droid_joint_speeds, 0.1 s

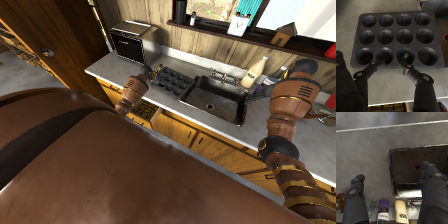R joints 53 0 62 0 -114 -90, 699 -237 367, 0 0 -100, 0 100 0, 126, tips 0 -75 145, 23 74 147, 0 74 147, -23 74 147. L joints 19 26 86 -151 65 -105, 688 411 267, 63 -3 -77, -18 -98 -11, 30, tips 0 25 145, 23 -102 129, 0 -23 146, -23 -102 129. Torso joints 918. Camera 112 34 881, 48 26 -84, 49 -87 0

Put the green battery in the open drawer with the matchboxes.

[0.00, 0.00, 0.01, 0.00, 0.00, 0.00, 0.00, 0.000, 0.000, 0.000, 0.000, 0.000, 0.000, 0.000, 0.000, 0.000, 0.000, 0.000, 0.000, 0.11, -0.23, -0.07, -0.20, -0.03, -0.12, 0.77, 0.000, 0.000, 0.000, 0.000, 0.000, 0.000, 0.000, 0.000, 0.000, 0.000, 0.000, 0.000, 0.000]
